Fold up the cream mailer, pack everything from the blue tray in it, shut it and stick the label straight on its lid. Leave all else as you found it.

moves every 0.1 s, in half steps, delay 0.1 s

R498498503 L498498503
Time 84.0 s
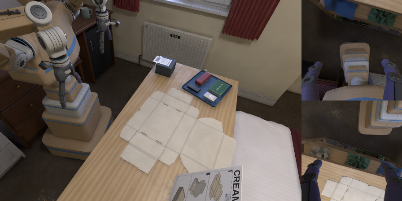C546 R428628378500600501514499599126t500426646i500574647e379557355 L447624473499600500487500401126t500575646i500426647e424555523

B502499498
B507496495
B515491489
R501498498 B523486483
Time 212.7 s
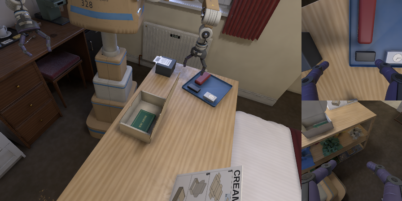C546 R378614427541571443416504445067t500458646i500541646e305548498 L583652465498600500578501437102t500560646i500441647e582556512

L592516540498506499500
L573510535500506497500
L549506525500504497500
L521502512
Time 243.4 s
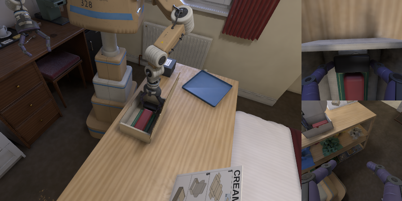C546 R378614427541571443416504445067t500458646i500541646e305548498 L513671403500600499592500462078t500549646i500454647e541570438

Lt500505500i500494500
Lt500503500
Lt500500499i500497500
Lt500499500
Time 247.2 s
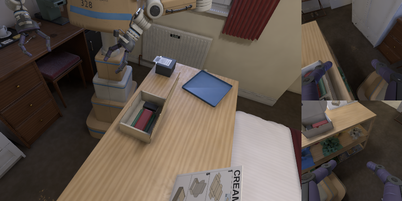C546 R378614427541571443416504445067t500458646i500541646e305548498 L465615412444571458437496578087t500552646i500448647e558550449

B503496511
B506492519
B509488527
B512485535
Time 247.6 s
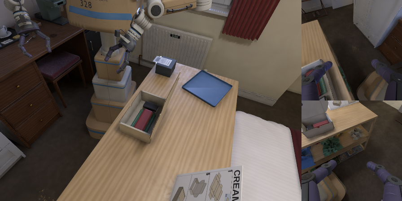C546 R379614424543571444419504442067t500458646i500541646e303548489 L467615411445571456434496575087t500552646i500448647e558550454

B515482543
B518479550
B520477556
B522475562
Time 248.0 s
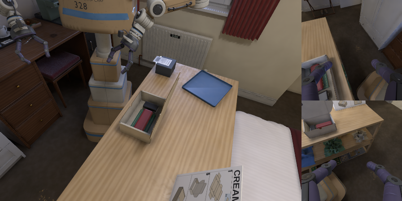C546 R383614411550571451427504432067t500458646i500541646e299548464 L472615410451571449425496566087t500552646i500448647e557550464

B524471570
B525470573
B528468578
B530467582
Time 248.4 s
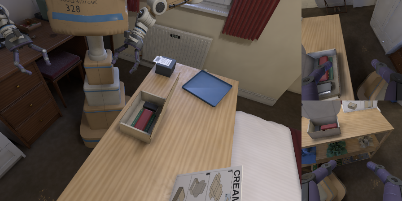C546 R393614393559571462442504419067t500458646i500541646e300548427 L480615410463571441413496550087t500552646i500448647e552550481

B530466584
B531465587
B531464588
B532464588
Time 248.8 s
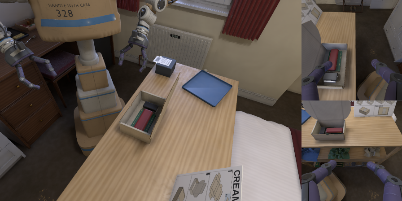C546 R410614374567571477463504407067t500458646i500541646e312548384 L490615412478571433404496527087t500552646i500448647e543550499

B531465586
B531465587
B530467583
B529467582
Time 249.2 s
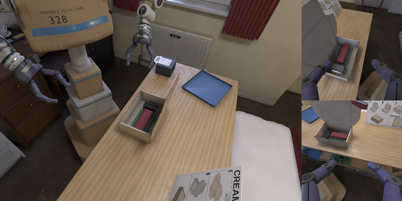C546 R431614360570571494487505401067t500458646i500541646e333548346 L499615416496571430400496503087t500552646i500448647e529550513

B527469577
B525471572
B524473567
B522474562
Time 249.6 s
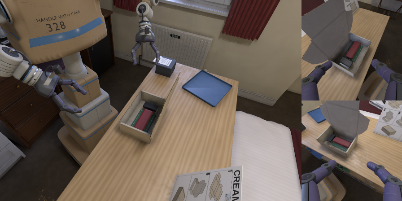C546 R452614352570571510509504401067t500458646i500541646e359548318 L507615422511571431402496481087t500552646i500448647e515550523

B519477554
B517480548
B515482542
B511486534
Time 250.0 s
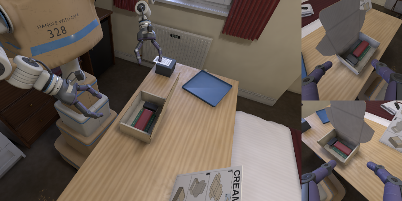C546 R467614349567571520525504403067t500458646i500541646e379548302 L511615427521571433406496466087t500552646i500448647e504550528

B508490526
B506493518
B503496509
hold
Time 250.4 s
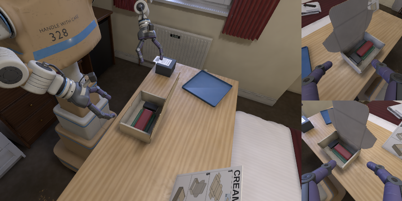C546 R474614349566571525531504405067t500458646i500541646e388548297 L512615430526571435409496460087t500552646i500448647e500550529

hold
hold
hold
R504498501t500501500i500499500 L502498497t500499500
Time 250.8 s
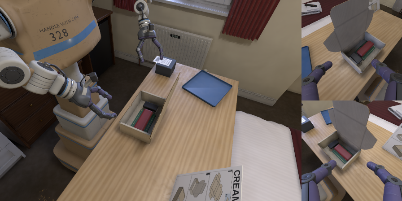C546 R474614349566571525531504405067t500458646i500541646e388548297 L512615430526571435409496459087t500552646i500448647e500550529

R538502502t500505500i500495500 L523500475t500488500i500511500
R575504502 L549500451500498500500
R602508501t500505500i500495500 L569502436i500511500
R609510501t500505500i500495500 L576500431500496500500t500496500i500511500
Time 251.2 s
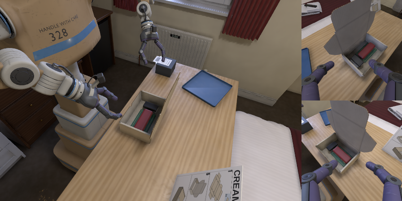C546 R482615349566571525531504405060t500461646i500538646e395548298 L517615425526571435409496459071t500543646i500455647e502550524

R606510502500500497500t500503500i500495500 L571502435t500497500i500505500
R599510499t500511498i500484497e581508538 L561506445t500496500i500505500
R591508496t500504499i500494499 L559506451500498497500t500495500i500504500
R582506492t500499500i500502500 L557506457t500495500
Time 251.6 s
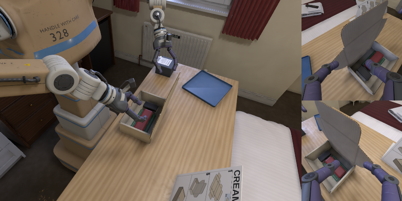C546 R504618349566571525532505405048t500467646i500531646e412549305 L532617411526572436409496458058t500538646i500464647e507551510

R549504493 L537504472t500494499i500509498
R517498497t500497501i500505501 Lt500499499i500502499
Lt500499500
R496496502 Li500497501
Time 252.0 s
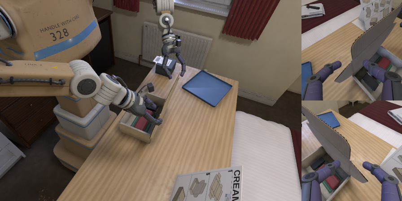C546 R516619348566571525532504405049t500467646i500532646e420550310 L541618405527572436410496457046t500533646i500470646e508552503

hold
hold
R500498500 L500498500
R500498503 L500498500t500501500
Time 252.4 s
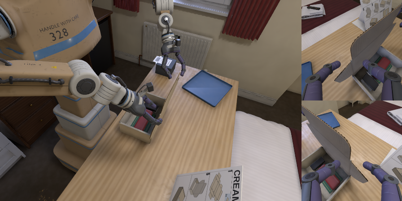C546 R516619348566571525531504405049t500467646i500532646e420550310 L541618405528572436410497457048t500532646i500467647e508552503

hold
hold
hold
R508520506 L503526492
